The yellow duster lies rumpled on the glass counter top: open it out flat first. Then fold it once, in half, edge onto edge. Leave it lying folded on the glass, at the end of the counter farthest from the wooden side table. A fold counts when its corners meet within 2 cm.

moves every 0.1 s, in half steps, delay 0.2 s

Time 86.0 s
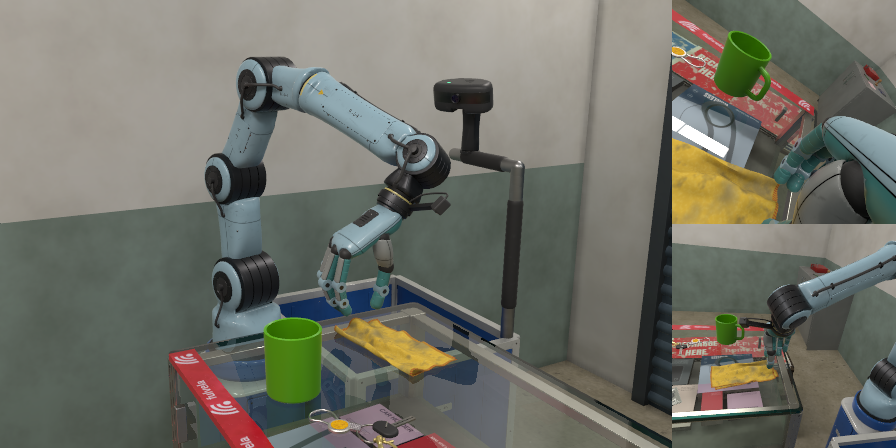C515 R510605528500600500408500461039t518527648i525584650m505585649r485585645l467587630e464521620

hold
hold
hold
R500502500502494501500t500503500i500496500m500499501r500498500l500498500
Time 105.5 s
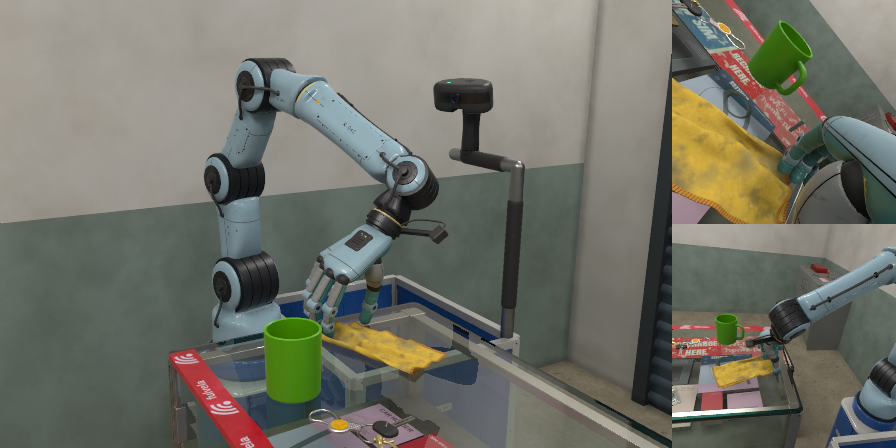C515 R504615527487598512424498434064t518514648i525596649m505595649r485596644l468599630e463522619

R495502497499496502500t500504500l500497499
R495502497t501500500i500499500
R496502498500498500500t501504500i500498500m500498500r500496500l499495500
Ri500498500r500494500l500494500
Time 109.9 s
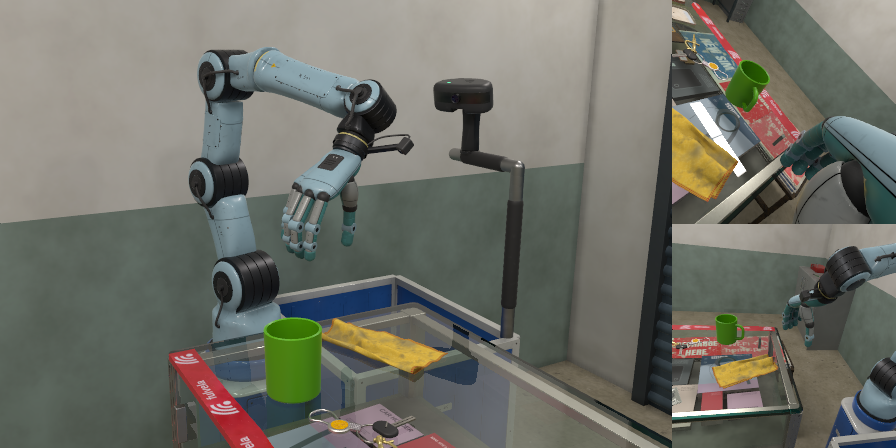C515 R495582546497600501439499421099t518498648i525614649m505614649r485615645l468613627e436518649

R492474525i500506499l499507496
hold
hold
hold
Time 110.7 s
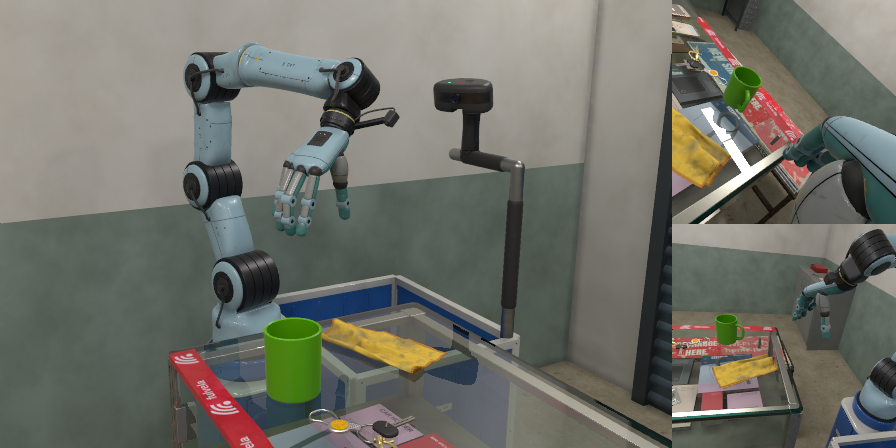C515 R494576552500600500441500420114t518487647i525622649m505625649r485625645l467619624e430519654

hold
hold
hold
hold
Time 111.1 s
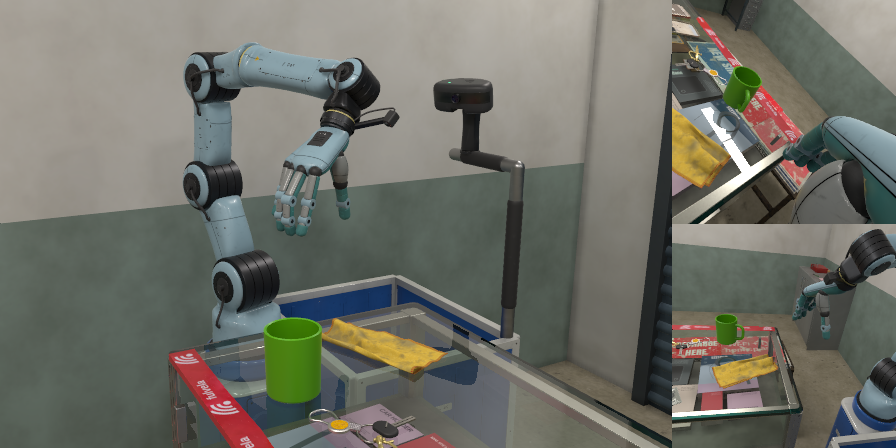C515 R494576552500600500441500420114t518487647i525622649m505625649r485625645l467619624e430519654

done
